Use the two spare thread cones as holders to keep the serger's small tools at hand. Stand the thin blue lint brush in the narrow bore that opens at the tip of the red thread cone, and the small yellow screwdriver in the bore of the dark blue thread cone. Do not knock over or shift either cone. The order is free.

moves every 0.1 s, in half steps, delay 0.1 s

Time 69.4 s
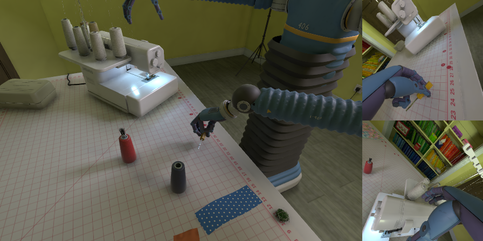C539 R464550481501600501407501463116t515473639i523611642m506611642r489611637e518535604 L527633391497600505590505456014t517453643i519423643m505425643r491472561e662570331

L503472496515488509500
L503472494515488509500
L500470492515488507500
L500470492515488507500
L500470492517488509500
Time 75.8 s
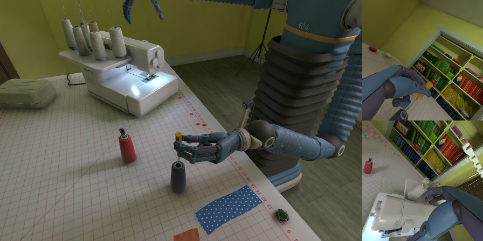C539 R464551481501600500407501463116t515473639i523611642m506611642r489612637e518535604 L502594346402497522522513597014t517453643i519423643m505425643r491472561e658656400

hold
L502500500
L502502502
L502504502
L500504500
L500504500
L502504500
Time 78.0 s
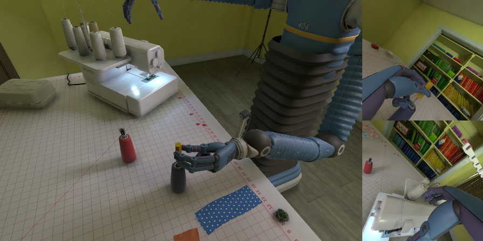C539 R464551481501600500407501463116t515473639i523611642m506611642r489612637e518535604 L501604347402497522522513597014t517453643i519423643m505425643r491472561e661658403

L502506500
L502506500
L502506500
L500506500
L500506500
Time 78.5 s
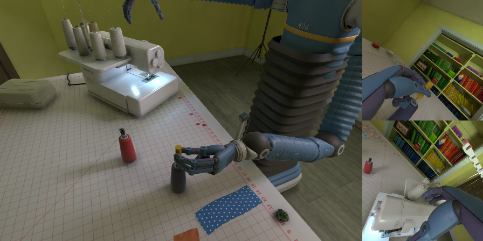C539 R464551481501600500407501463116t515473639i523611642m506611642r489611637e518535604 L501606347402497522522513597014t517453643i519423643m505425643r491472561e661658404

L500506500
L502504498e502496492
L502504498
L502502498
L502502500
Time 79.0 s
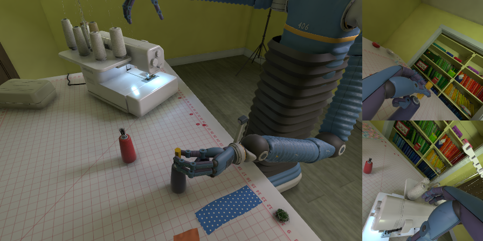C539 R464550481501600500407501463116t515473639i523611642m506611642r489612637e518535604 L501609346402497522521513597014t517453643i519423643m505425643r491472561e662658403

L502500500
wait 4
L502498500
hold
L502500502
L502500502
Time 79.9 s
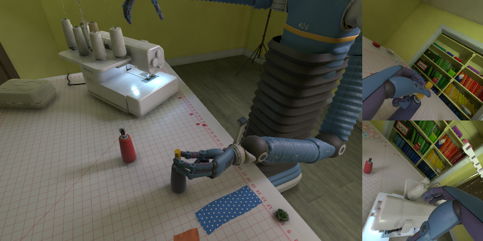C539 R464551481501600500407501463116t515473639i523611642m506611642r489611637e518535604 L501610346402497522522513597014t517453643i519423643m505425643r491472561e662658403

L502500500
L504500501
L502496500
hold
L502496500
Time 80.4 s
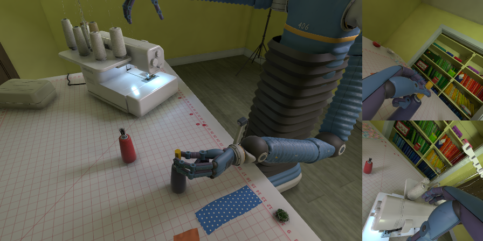C539 R464550481501600500407501463116t515473639i523611642m506611642r489612637e518535604 L501610347402497522522513597014t517453643i519423643m506425643r491472561e662658404

hold
hold
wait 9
Lt497511501i499495501m500496501
Li498495500m500495501
Lt497511500i498495500m499495501
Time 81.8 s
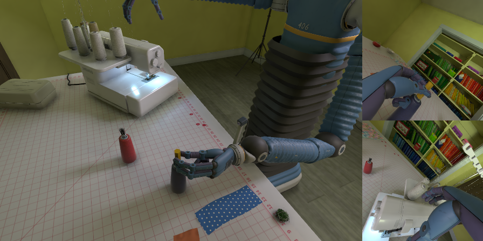C539 R464551481501600500407501463116t515473639i523611642m506611642r489612637e518535604 L501610347402497522522513597021t515458644i519421644m506423643r491472561e662658404

Lt498510500i501495500m500495501
Lt499508500i502495500m500495500
Li502495500m501496500
Li502495500m501497500
Li502496500m501496500
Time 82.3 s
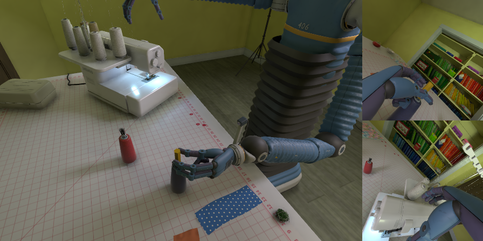C539 R464551481501600500407501463116t515473639i523611642m506611642r489612637e518535604 L501610347402497522522513597041t513470644i520413644m506415644r491472561e662658404

Li502496500
Li502497499m500497499
Li501497499m500497499
Li501497499m500496499
Li500496500m500496500
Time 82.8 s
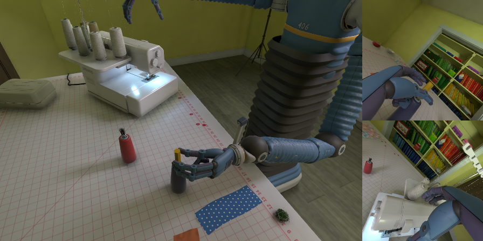C539 R464551481501600500407501463116t515473639i523611642m506611642r489612637e518535604 L501610347402497522522513597047t513471644i523407643m506410643r491472561e662658404

L506494499i500496499m500496500
L510492500i500496500m500496500
L516488499m500496499
L523486498i500499500m500497499
L530484494m500497499
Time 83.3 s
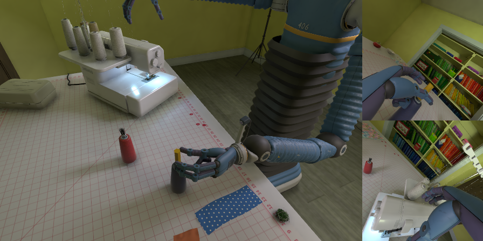C539 R464551481501600500407501463116t515473639i523611642m506611642r489612637e518535604 L503609346402497522521513597053t513471644i523401643m506404642r491472561e664658403

L534480490
L539474489
L540474492
L538476493
L534478494
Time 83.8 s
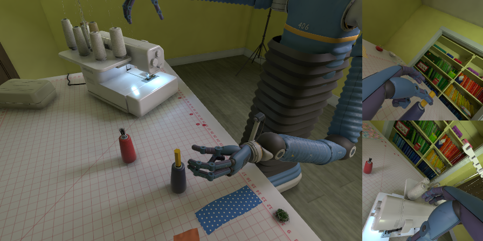C539 R464550481501600500407501463116t515473639i523611642m506611642r489612637e518535604 L512604344402497522521513597054t513471644i523401642m506401642r491472561e671658400

L525484497
L517492497
L509494498
L504494499
hold
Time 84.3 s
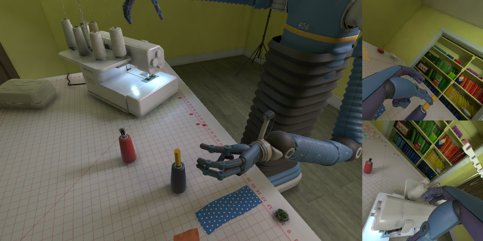C539 R464551481501600500407501463116t515473639i523611642m506611642r489611637e518535604 L517602343402497522521513597054t513471644i523401642m506401642r491472561e675658398

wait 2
L504494501t502527499i501519500m500519500r500497509
L506490499t502530499i501515500m500516501
L510486500t501528498i501507500m500508500
L514482501t500516498i500494500m500494500
L517474497t500512500i500491500m500490500r500500501
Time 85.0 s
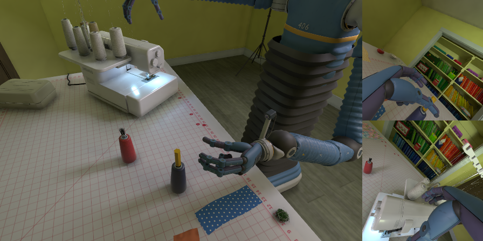C539 R464551481501600500407501463116t515473639i523611642m506611642r489612637e518535604 L518600343402497522522513597067t515499643i524416642m506416642r491469570e676658397

L519468496t500510501i500490500m500489500
L521466496t501508500i500489500m500489500
L524468494t500512498i500489500m500489500e512490478
L524466494t500512497i500489500m500490500
L521466496t500512496i500490500m500490500
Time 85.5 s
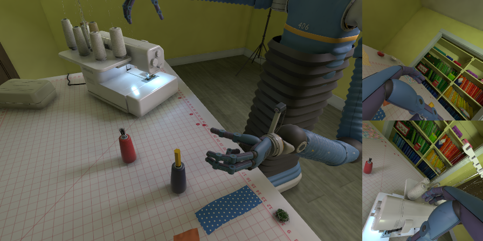C539 R464551481501600500407501463116t515473639i523611642m506611642r489611637e518535604 L522594341402497522521513597101t515515643i524399643m506399642r491469571e679656394

L521466498
L522466500
L521466498
L519466496
L521466496
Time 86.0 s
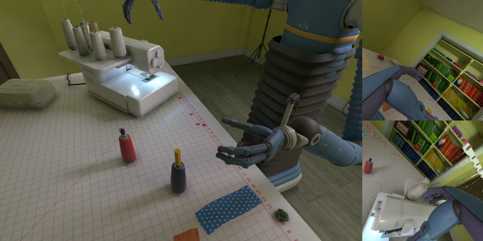C539 R464551481501600500407501463116t515473639i523611642m506611642r489611637e518535604 L528586340402497522521513597116t515527639i524389643m506389642r491469571e681654390

L521470498
L518474500
L514478501
L510484500
L506488499
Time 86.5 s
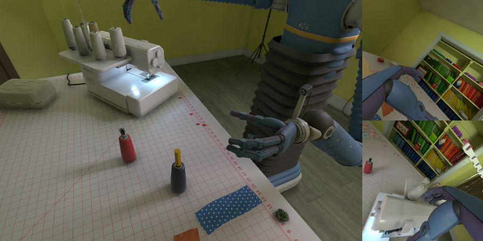C539 R464550481501600500407501463116t515473639i523611642m506611642r489611637e518535604 L532579339402497522521513597116t515527639i524389643m506389642r491469571e683653387

hold
hold
hold
hold
hold
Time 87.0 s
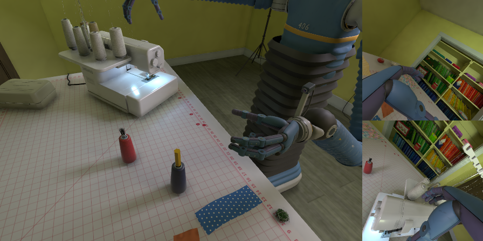C539 R464551481501600501407501463116t515473639i523611642m506611642r489612637e518535604 L533578339402497522522513597116t515527639i524389643m506389642r491469571e684652386

hold
hold
hold
hold
hold
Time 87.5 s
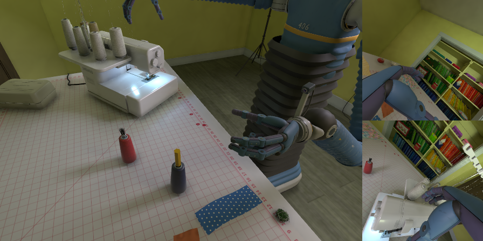C539 R464550481501600501407501463116t515473639i523611642m506611642r489612637e518535604 L533578339402497522522513597116t515527639i524389643m506389642r491469571e684652386

done
